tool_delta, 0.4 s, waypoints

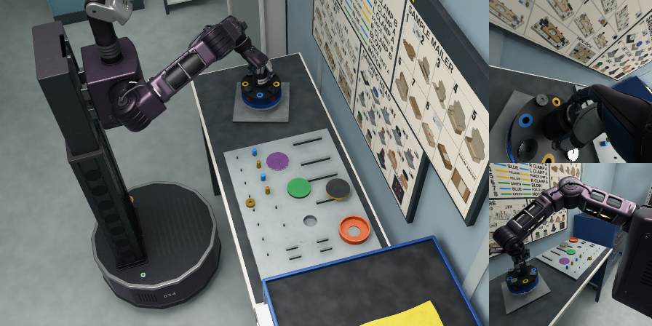R -41 1424 1529, 0 100 0, 88 0 -47, 61, tips 12 2 105, 20 75 105, 5 76 106, -9 34 53, -18 33 49. Base. Camera 1577, -5 78 62, 100 7 0

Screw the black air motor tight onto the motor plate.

R500501499500500414501t500500500i500500500m500500500r500500501l500500501 B500500500
